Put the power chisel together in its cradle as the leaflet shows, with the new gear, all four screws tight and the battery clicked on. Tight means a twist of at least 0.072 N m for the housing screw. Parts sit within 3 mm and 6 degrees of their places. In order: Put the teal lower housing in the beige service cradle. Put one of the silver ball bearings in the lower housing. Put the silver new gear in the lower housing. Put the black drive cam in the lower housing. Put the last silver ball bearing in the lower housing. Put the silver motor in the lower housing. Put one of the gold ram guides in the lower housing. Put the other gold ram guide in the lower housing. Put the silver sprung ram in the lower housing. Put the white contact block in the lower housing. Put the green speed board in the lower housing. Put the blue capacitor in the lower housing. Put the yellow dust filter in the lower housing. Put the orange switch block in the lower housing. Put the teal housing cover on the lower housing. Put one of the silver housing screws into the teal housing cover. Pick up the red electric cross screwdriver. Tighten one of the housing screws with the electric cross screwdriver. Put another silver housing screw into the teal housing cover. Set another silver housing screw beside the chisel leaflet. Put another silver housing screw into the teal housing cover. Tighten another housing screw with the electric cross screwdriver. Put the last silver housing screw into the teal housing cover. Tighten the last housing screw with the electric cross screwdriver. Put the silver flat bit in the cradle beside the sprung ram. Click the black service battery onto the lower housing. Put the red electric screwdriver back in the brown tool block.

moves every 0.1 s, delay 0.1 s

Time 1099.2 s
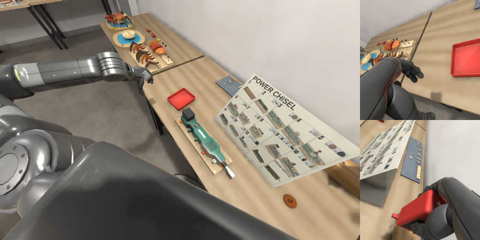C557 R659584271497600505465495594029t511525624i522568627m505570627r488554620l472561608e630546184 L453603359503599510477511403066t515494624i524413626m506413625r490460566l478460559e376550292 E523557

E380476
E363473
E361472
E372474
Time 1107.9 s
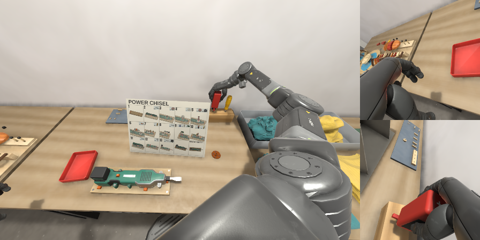C546 R554616403494600500404494528029t511525624i521568627m505570627r488554620l472561608e595568325 L368607265494599508565511425066t515494624i524413626m506413625r490460566l478460559e378554164 E469546

hold
R500501500
R499502499
R499502499
hold
Rt509540483m500483493r501499500
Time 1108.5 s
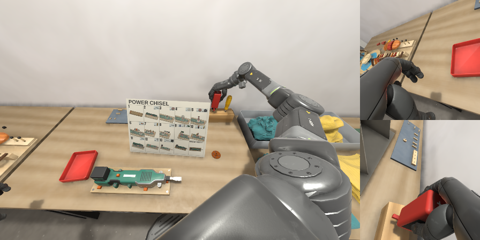C546 R554616403494600501404494528029t510525624i521568627m506570627r487554620l472561608e595568325 L369607265494599508565511425066t515494624i524413626m506413625r490460566l478460559e378554164 E469546

R500502500
hold
hold
hold
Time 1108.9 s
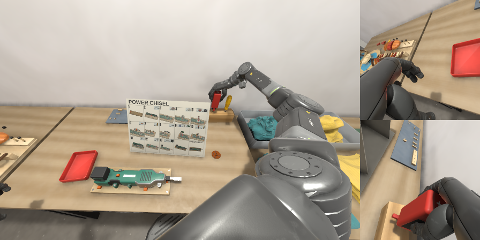C546 R554616403494600501404494528029t511525624i522568627m506570627r488554620l472561608e595568325 L368607265494599508565511425066t515494624i524413626m506413625r490460566l478460559e378554164 E469546

hold
hold
hold
hold
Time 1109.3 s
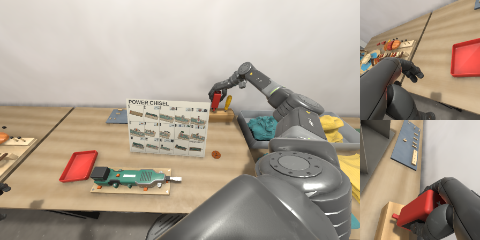C546 R554616403494600501404494528029t511525624i522568627m506570627r488554620l472561608e595568325 L368607265494599508565511425066t515494624i524413626m506413625r490460566l478460559e378554164 E469546

hold
hold
hold
hold
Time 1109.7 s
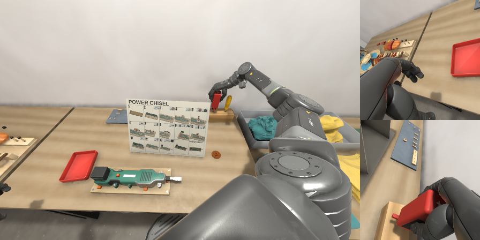C546 R554616403494600501404494528029t511525624i522568627m506570627r488554620l472561608e595568325 L368607265494599508565511425066t515494624i524413626m506413625r490460566l478460559e378554164 E469546

hold
hold
hold
hold
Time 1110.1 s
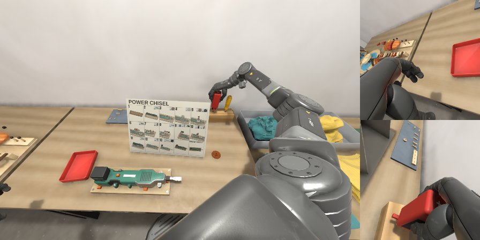C546 R554616403494600501404494528029t511525624i522568627m506570627r488554620l472561608e595568325 L368607265494599508565511425066t515494624i524413626m506413625r490460566l478460559e378554164 E469546

hold
hold
hold
hold
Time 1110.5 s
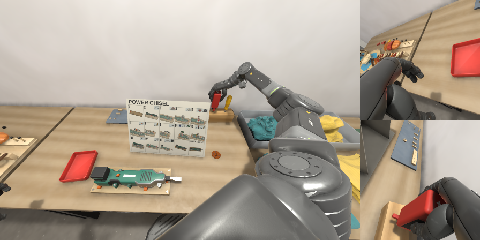C546 R554616403494600501404494528029t511525624i522568627m506570627r488554620l472561608e595568325 L368607265494599508565511425066t515494624i524413626m506413625r490460566l478460559e378554164 E469546

hold
hold
hold
hold
